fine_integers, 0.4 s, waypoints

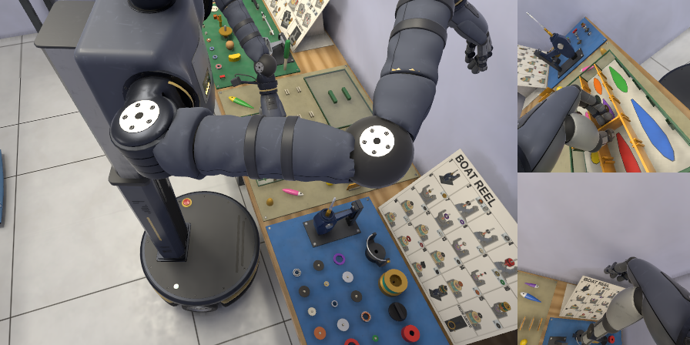R 592 -9 1304, 0 0 -100, 100 0 0, 96, tips 15 -12 123, 21 106 124, 4 106 125, -13 107 122, -28 104 102. L 274 199 805, 0 -4 -100, -27 96 -4, 12, tips 15 -33 125, 24 -60 125, 7 -60 125, -10 -40 63, -22 -39 56. Base. Camera 225 -563 1764, 2 53 -85, 100 1 3
59197,-850,130444,22212,22216,-7,9600,1495,-1196,12309,2111,10564,12424,395,10617,12530,-1255,10667,12163,-2815,10435,10223,27423,19872,80483,4335,-31034,600,1216,1507,-3313,12459,2384,-6046,12547,670,-6013,12535,-963,-4041,6348,-2163,-3921,5625,0,0,0

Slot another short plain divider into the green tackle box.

59193,-853,130445,22213,22216,-3,9600,1493,-1193,12310,2112,10562,12425,394,10616,12531,-1256,10666,12164,-2816,10434,10224,30644,19918,84596,4481,-31069,480,1264,1510,-3288,12464,2387,-6130,12548,666,-6095,12533,-963,-4013,6482,-2159,-3921,5905,-5,1,2
